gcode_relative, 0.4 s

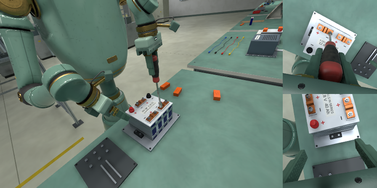R 346 -170 199, 1 50 -86, 100 -1 0, 94. L 398 2 305, 8 0 -100, 24 -97 2, 29. Base. Camera 680 -335 504, -61 55 -57, 73 66 -15

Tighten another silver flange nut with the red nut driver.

T2 G91 G1 X0.3 Y3.4 Z-0.2 A2.7 B0.8 C-37.0 S19.9
